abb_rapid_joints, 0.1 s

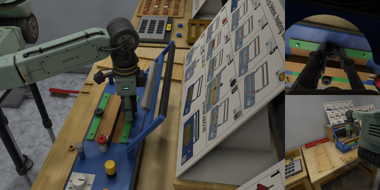R joints 82 97 -79 106 100 -99 16, 647 -227 90, 0 0 -100, 16 -99 0, 26. Torso joints 606. Base. Camera 794 -821 660, -13 76 -64, 99 14 -4
MoveAbsJ [81.8,96.9,-78.7,105.6,100.0,-98.9,16.0], vmax, fine, tool0;
g_MoveTo 26.0;
Set_torso [606.3];
Set_base [0.0,0.0,0.0];

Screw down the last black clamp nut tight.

MoveAbsJ [81.9,97.3,-78.9,106.1,100.4,-98.4,31.0], vmax, fine, tool0;
g_MoveTo 22.9;
